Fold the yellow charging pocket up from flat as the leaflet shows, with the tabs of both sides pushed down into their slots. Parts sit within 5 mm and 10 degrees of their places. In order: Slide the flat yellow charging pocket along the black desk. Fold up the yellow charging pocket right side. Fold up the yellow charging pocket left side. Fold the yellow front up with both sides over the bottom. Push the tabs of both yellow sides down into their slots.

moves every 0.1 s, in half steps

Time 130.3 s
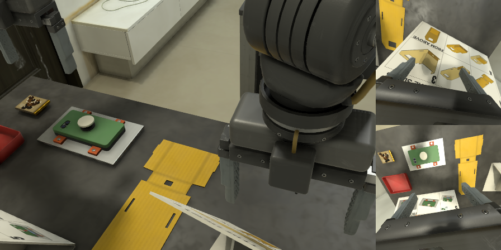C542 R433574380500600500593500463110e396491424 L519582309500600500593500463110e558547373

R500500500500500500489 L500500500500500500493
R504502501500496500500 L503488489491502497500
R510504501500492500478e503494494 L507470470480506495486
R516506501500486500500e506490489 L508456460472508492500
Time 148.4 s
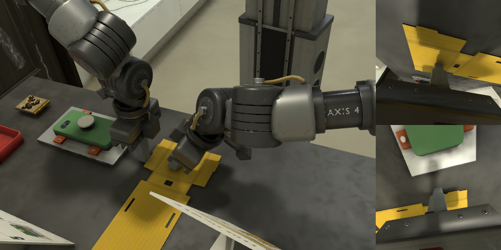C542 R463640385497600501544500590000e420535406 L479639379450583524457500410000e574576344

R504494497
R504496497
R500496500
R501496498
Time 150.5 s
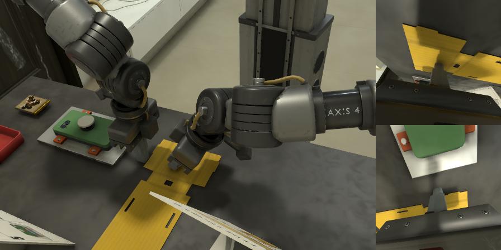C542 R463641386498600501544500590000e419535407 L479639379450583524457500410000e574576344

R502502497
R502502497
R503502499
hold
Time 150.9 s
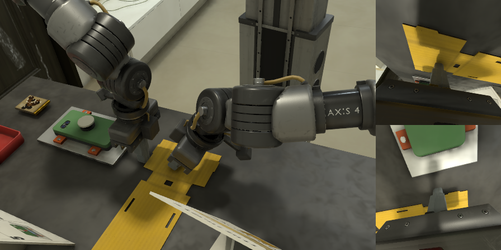C542 R463641385498600501544500590000e419536407 L479639379450583524457500410000e574576344

hold
R503500499
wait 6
R500502500
hold
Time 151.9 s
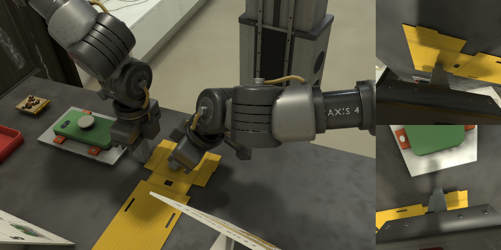C542 R463641385498600501544500590000e420536407 L479639379450583524457500410000e574576344

R498504499
hold
R501504498
hold
R504504497
hold
R506504497
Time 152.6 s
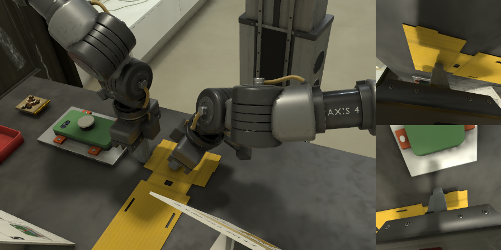C542 R463641385498600501544500590000e420536406 L479639379450583524457500410000e574576344

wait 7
R506502497
R506500497
R508496498
R508494498
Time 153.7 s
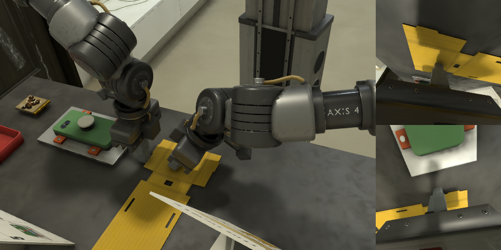C542 R463640385497600501544500590000e420536406 L479639379450584524457500410000e574576344

R509492496
R509492496 L500508500
R510492494
R508492493
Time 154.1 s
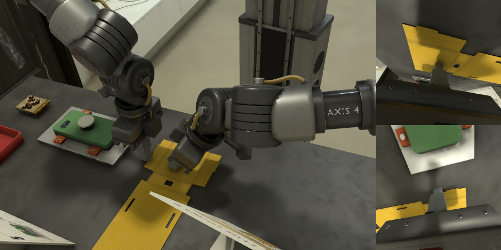C542 R465639385498600501544500590000e420535406 L479639379451584524457500410000e574576343

R502494497 L500510500
R501494498
R503496499
R501496498
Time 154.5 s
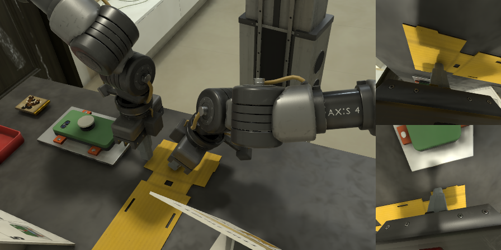C542 R465637385498600501544500590000e420534405 L479639379450583524457500410000e574576344

R502496497
R502496497
R504496497
R505498498
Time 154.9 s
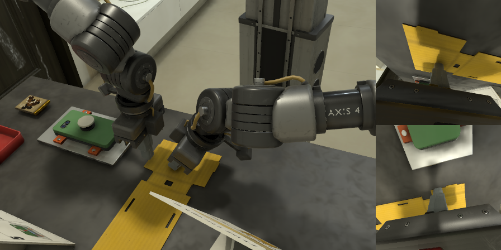C542 R466637384498600501544500590000e421534405 L479639379450583524457500410000e574576344

R506498497
hold
hold
hold
hold
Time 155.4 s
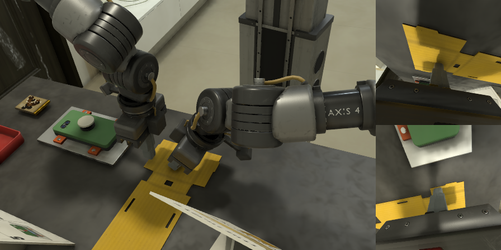C542 R467636384498600501544500590000e421534404 L479639379450583524457500410000e574576344

B499500500
B491500500
B479500500
B472500502
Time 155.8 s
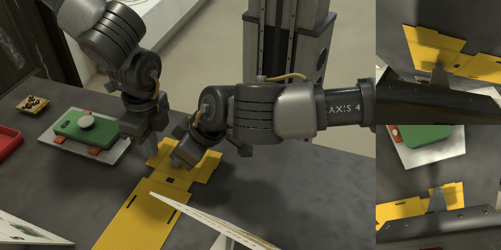C542 R469637388498600501544499590000e423534408 L481639382450583524456500410000e576576346

B477500504
hold
hold
hold
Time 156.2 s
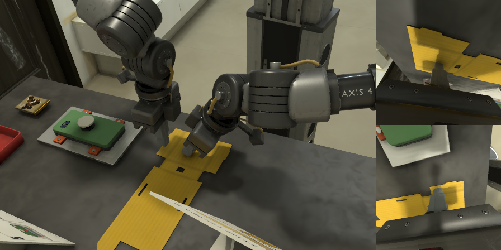C542 R473636391498600501543500590000e428534412 L486639387450583524457500410000e581577352

hold
R501500503
hold
hold
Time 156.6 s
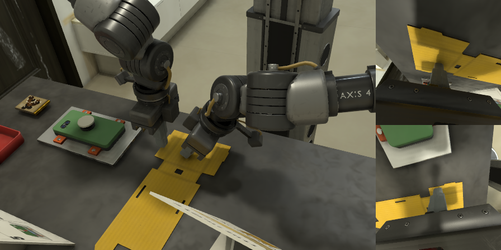C542 R473636392498600501544500590000e427534412 L485639386450583523457500410000e581576351

hold
L499502497500500500500 B498500500
B488500500
L498502499 B473500501
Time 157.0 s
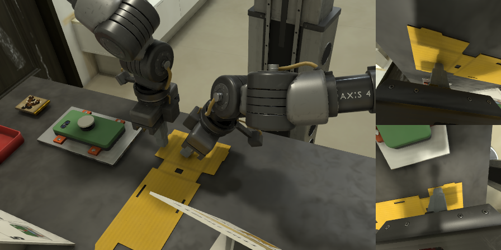C542 R474637394499600502544499590000e428534414 L486639388450583524456500410000e581576352

B458500503
B450500504
B450499503
B458499503
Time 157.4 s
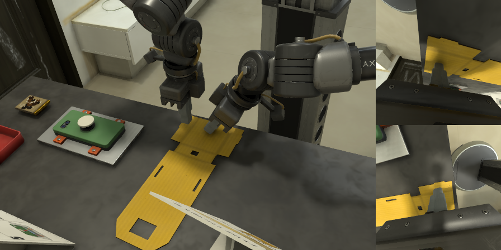C542 R488636411498600501543500590000e440534429 L500638405450583523457499410000e593576368

B471500501
hold
hold
hold
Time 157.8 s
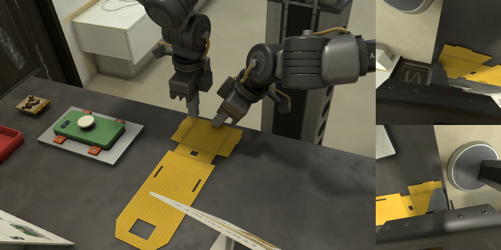C542 R490636414498600501543500590000e445534434 L502639408450583523457500410000e598576374

hold
hold
hold
hold
